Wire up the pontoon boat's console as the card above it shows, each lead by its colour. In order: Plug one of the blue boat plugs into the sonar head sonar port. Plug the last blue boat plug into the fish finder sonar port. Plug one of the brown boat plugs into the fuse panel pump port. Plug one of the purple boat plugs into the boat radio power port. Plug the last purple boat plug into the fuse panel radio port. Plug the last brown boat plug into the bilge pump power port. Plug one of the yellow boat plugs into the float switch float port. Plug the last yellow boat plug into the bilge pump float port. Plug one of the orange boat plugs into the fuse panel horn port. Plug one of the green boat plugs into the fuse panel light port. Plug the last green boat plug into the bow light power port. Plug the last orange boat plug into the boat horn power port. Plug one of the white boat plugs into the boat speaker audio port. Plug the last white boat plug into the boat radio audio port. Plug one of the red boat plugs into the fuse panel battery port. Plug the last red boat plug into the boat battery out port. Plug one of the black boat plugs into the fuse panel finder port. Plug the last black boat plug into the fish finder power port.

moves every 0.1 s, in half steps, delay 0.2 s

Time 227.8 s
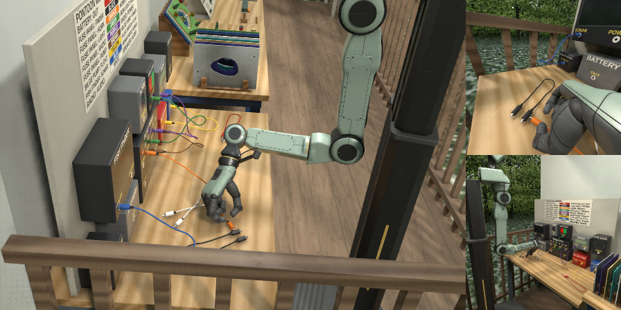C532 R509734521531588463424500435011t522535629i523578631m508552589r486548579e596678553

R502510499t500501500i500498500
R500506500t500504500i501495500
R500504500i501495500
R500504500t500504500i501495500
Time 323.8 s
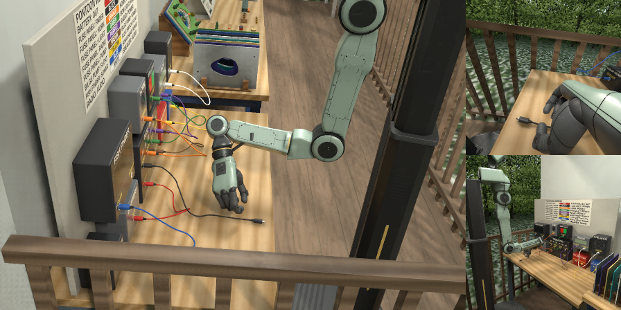C532 R520727531546588488476499403011t522535629i523578631m508552590r487548579e581678555

R540528482501482497500
R547532478501480497500
R544530480500482500500
R530528488500488500500
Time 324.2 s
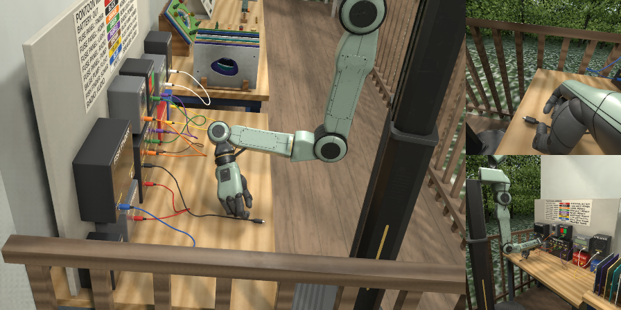C532 R526731529548588493484500401011t522535629i523578631m508552590r487548579e583678555

R514526497
R504518500
R503510501t500502500i500498500
R501506502t500505500i501495500
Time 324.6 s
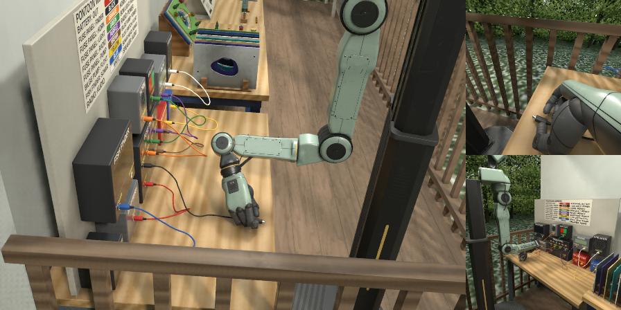C532 R531737527548587496492500400011t522535629i523578631m508552590r487548579e586678554

R501504502
R500502500i501495500
R500502500i500495500
Rt500501500i500495500
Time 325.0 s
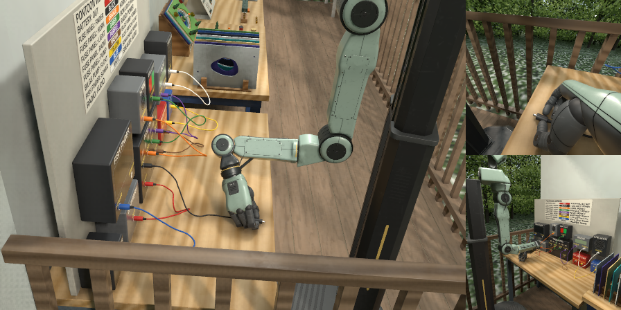C532 R531739527548588496491500400006t522538629i524574631m508552590r487548579e586678554

Rt500501500i501495500
Rt500499500i500499500
Rt500501499i500498499m500500499
Rt500504497i500497497m500500496r500500497
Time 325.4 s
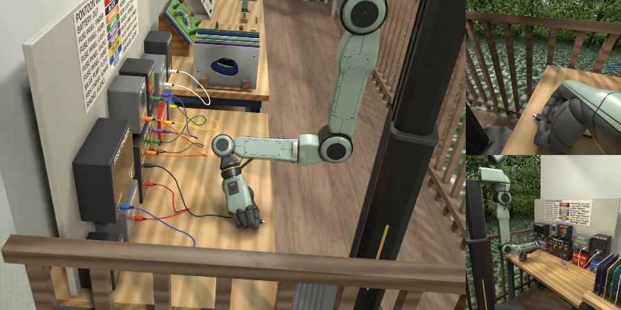C532 R531739527548588496491500400002t522540629i525569631m508552590r487548579e586678554

Rt501506497i501495497r500500496
Rm500500496
Rt501506498i501494498m500500496r500500497
R500498500t501507498i501493497m500500496r500500497
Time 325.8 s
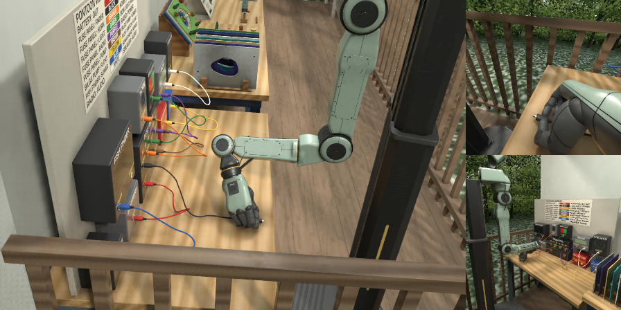C532 R531739527548588496491500400001t522541628i525568630m508552586r487549577e586678554

R500486500m500500496r500500497
R500468500t501508497i502492496m500500496r500501497
R496448500499506505500t501509497m500500496r500501497
R487432498498512513500m500500497r500501497
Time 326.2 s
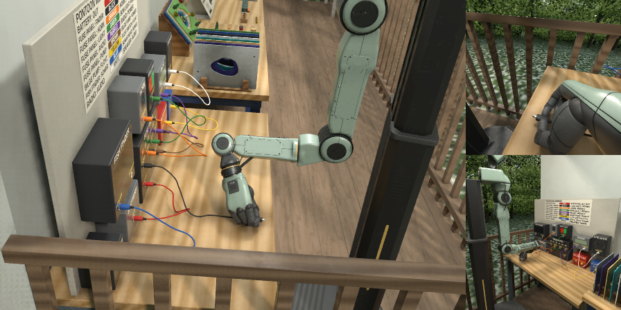C532 R531738527548588496491500400000t523541628i525568630m508553582r487549573e587678554

R467418494497516515500m500501497r500501497
R447414491498522513500
R435430491501534497500
R435452491504546479500m500501499r500502499
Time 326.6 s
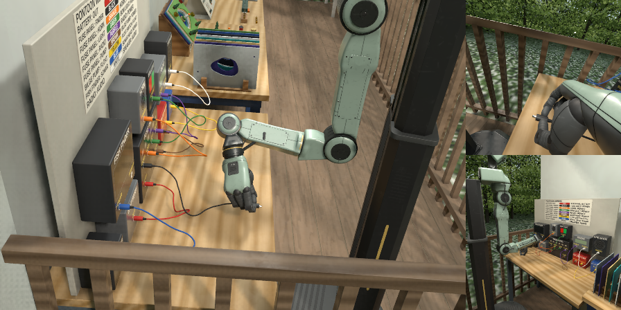C532 R527723526540591491483498401000t522542628i525568631m508553578r487550569e590678554

R440468492506554478500
R450476494504560486500
R458480494505562493500
R460482495505562497500
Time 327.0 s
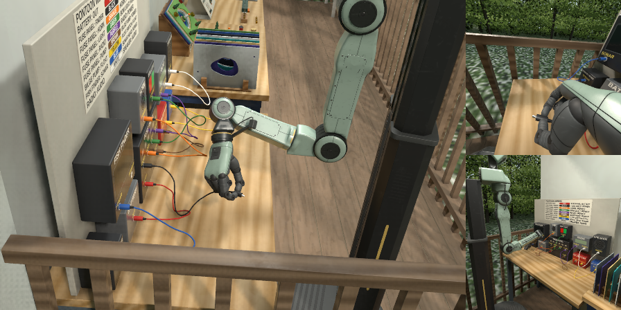C532 R512710524543588479447505415000t522542628i526568631m508554576r487552568e583678555

R458484494505562497500
R457486493504562495500
R455488493504562495500
R456488495502562496500
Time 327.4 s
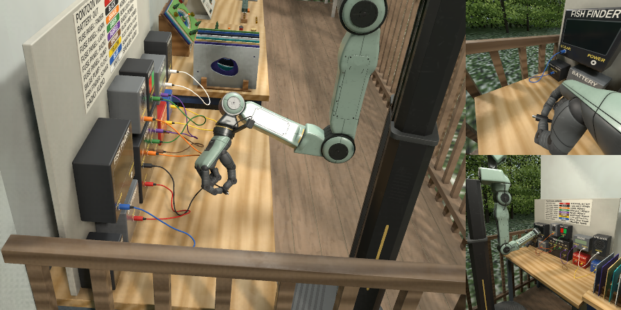C532 R502706522533587463415511449000t522542628i526568631m508554576r487552568e588678554

R458488494502562496500
R457488492501562495500
R457490492500562496500
R459488493500560496500
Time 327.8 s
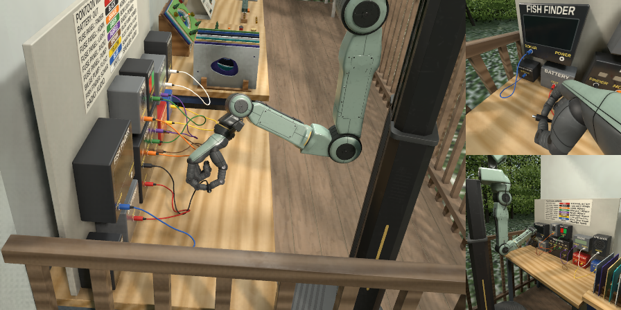C532 R491703520517586453402517494000t522542628i526568631m508554576r487552568e593678554

R462488494500560496500
R460488495498560497500
R459486493497560495500
R458484492497560495500
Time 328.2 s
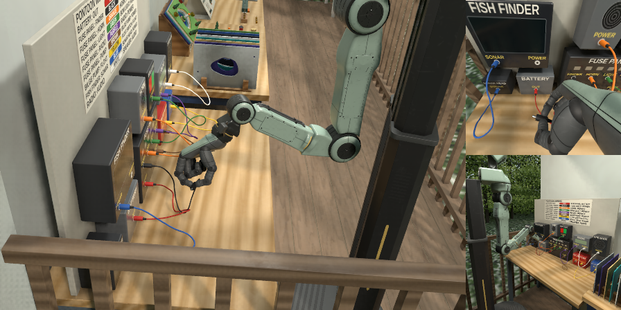C532 R481701519498586448410521539000t522542628i526568631m508554576r487552568e591678555

R460484491495560496500
R459482489495562496500
R458480492495562496500t503508496
R458482492494562497500
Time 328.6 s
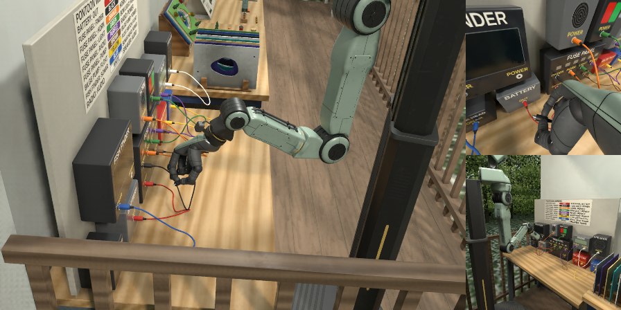C532 R471697517477584451439526575000t522542628i526568631m508554576r487552568e582678553

R457484490494562497500
R456486491495560499500
R455490493495550499500
R456494495497538499500
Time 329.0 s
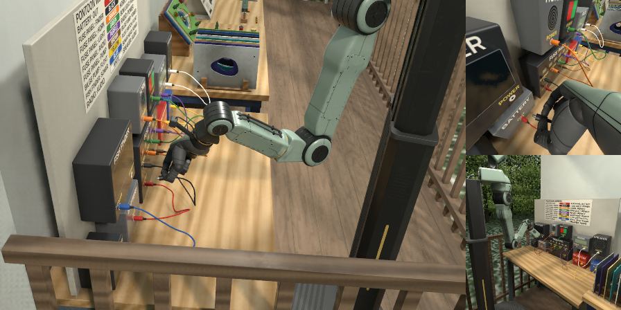C532 R461693516457583463481531593000t523542628i526568631m508554576r487552568e566676545

R467496498497524499500
R482498501497510499500
R494500501500504500500t501507497
Rt501504498i500495497r500500499
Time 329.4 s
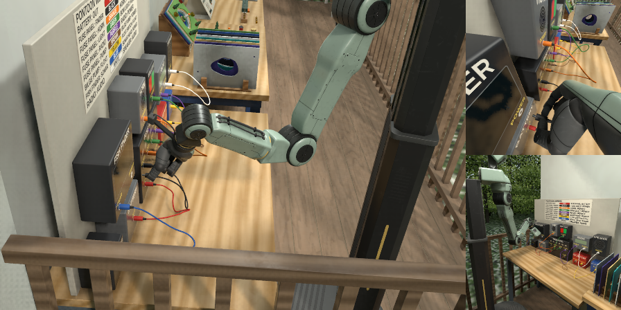C532 R452692515449582473505534594000t524542628i526568631m508554576r487552568e554672537

Rt501503499i500496498
R500500500r500499500
Rm500499501
hold
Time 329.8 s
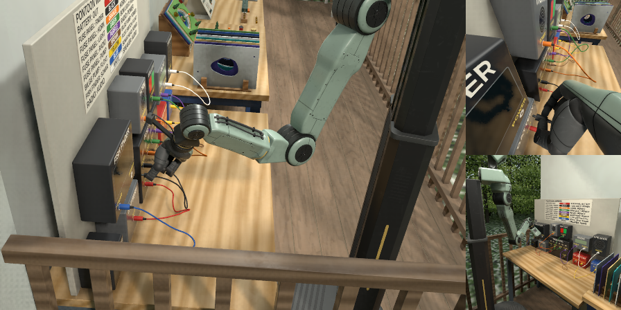C532 R452692515449582474506534594001t523541628i525568631m508554576r487552567e553671537

Rt501504498
Rt501505498m500500499
R493498499500498496500i501495498
R486496499498496492500
R481498499499496489500r500501500
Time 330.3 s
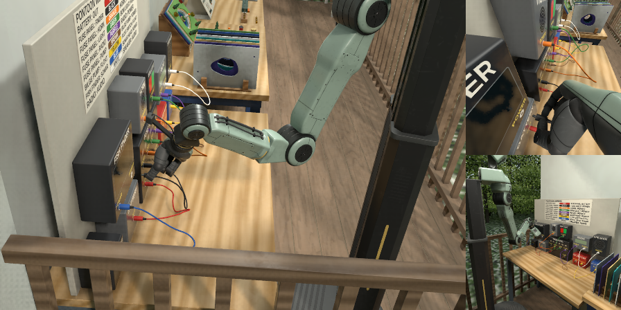C532 R452692515450582474506534594000t524541628i525568631m508554576r487551567e553671537

R481498499500496491500
R484498500499498494500
R487498501t501506498i501494497
R491500500
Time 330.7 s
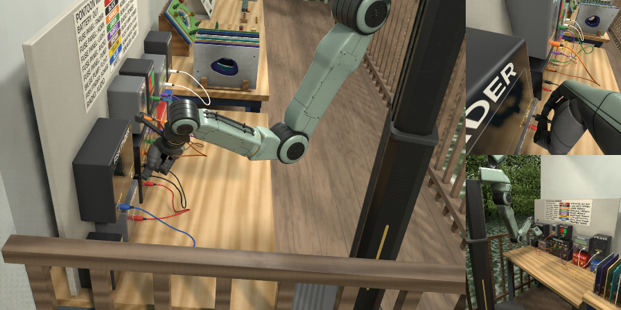C532 R448692515456585472505534594000t524541628i525568631m508554576r487552567e547669536

R493500499
R493498499i501493497
R493498499t501507497
R491498500
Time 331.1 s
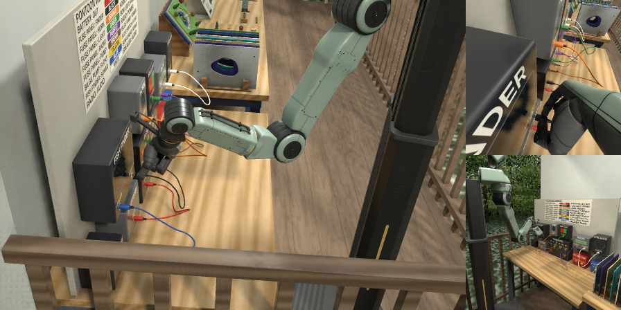C532 R446692515457585471506535594000t524541629i525568631m508554576r487552567e545668535

R488500500i501492495
Rt501508497i501491495
hold
hold
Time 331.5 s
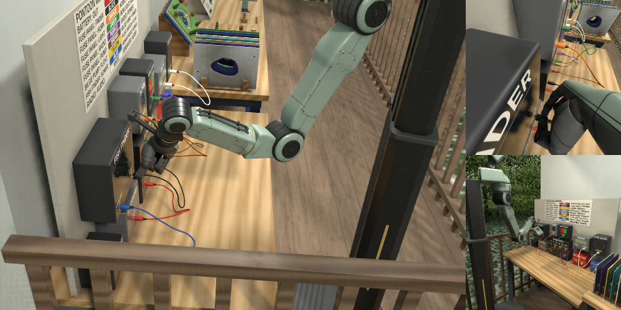C532 R444692515457585471506535594000t523542628i525568631m508554576r487552567e543667535

hold
R496500500502500503500t502511496i502489494m500500501
R495502499501502506500t503517492i503483490r500499501
R491502500t504519490i504481488
R488500500t504520490i504480487
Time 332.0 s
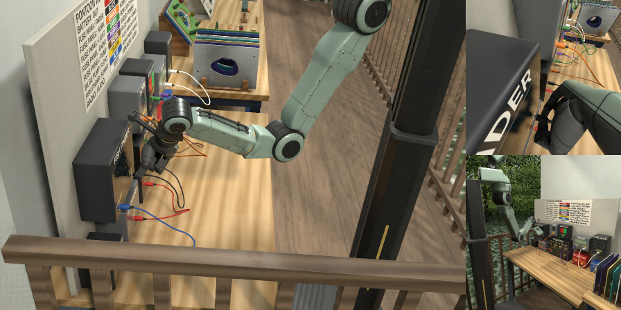C532 R444691515456585472506534594000t523542628i525568631m508554576r487552567e544667535

R484500500501500502500r500500499
R482502501m500500499
R482500501
R484500500
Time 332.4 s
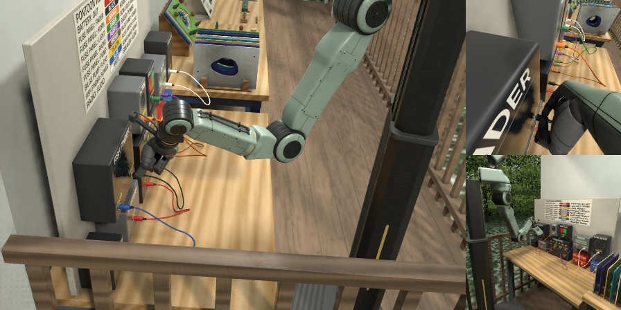C532 R443692515454584472506534594000t522542629i524568631m508554576r487551568e544668535

hold
Rt503520489
hold
hold
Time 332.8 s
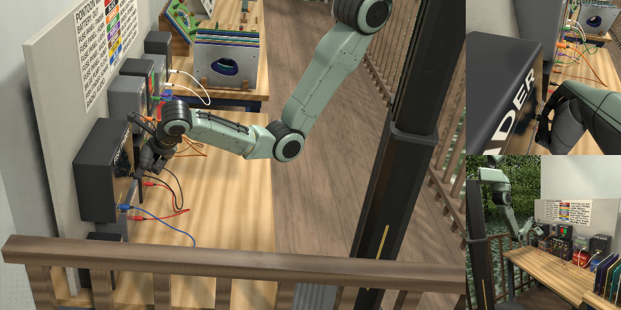C532 R443692515454584473506534594000t522543628i524568631m508554576r487551567e543667534

R494500501
R500500500t503515493i503484491
R500500500t501505497i501494497
Rt499500500i499500500
